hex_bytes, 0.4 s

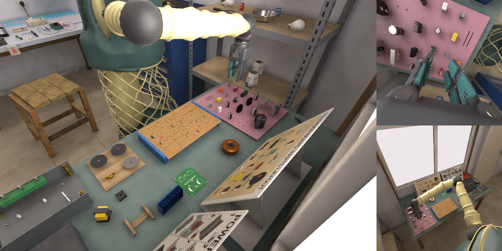R 233 491 899, 0 100 0, -70 0 71, 37. Base. Camera 629, 0 68 74, 100 0 0

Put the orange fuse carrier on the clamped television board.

797AEB9FD809803829BCE800800800
